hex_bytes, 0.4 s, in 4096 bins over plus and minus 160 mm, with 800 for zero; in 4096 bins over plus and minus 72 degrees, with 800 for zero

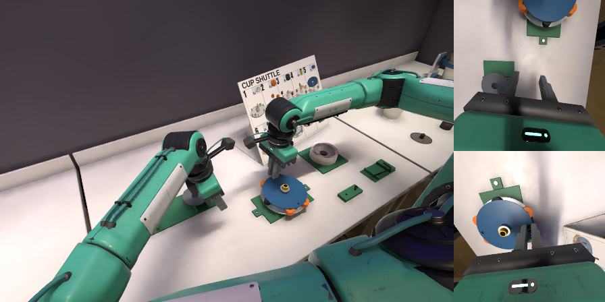R 144 541 547, 0 100 0, -51 0 86, 9. L -21 523 432, 32 94 13, 39 0 -92, 44. Base. Camera 1471, 0 64 77, 100 0 0

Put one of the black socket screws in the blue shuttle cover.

80480681D800800800F0C800800800800800800992800800800
